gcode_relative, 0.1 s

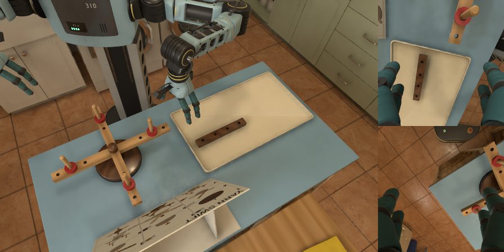R 411 -157 1106, 0 0 -100, 0 100 0, 112, tips 19 -66 131, 19 66 131, -19 66 131, -19 -66 131. L 381 343 1017, 0 0 -100, -71 -71 0, 112, tips 19 66 131, 19 -65 131, -19 -65 131, -19 65 131. Base. Camera 903 401 1689, -55 -3 -83, -6 100 1

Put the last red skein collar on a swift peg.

T2 G91 G1 X-7.0 Y19.5 Z-0.8
